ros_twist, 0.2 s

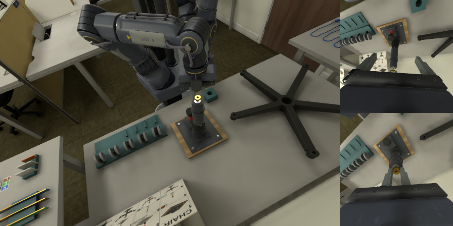R 446 -186 994, 0 0 -100, 66 75 0, 21. L 282 -69 1014, 43 -29 -85, 55 83 0, 110. Base. Camera 737 -422 1426, -56 22 -80, 57 80 -18

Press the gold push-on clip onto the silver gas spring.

right_twist: {linear: {x: -0.009, y: -0.003, z: -0.004}, angular: {x: 0.00, y: 0.00, z: 0.00}}
right_gripper: {position: 0.018}
left_twist: {linear: {x: 0.000, y: 0.000, z: 0.000}, angular: {x: 0.00, y: 0.00, z: 0.00}}
left_gripper: {position: 0.109}
cmd_vel: {linear: {x: 0.000, y: 0.000}, angular: {z: 0.00}}
